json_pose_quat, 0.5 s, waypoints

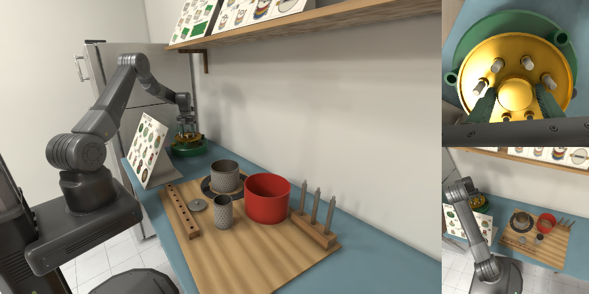R 668 288 111, 0 -1 -100, 49 -87 1, 59. Base. Camera -14 -732 520, 63 67 -39, 72 -70 -4
{"arm": {"position": [0.668, 0.288, 0.111], "rotation": [0.003, 0.967, 0.254, 0.001], "gripper": 0.059}, "base": [0.000, 0.000, 0.000]}

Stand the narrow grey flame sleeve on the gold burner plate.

{"arm": {"position": [0.667, 0.288, 0.126], "gripper": 0.064}}
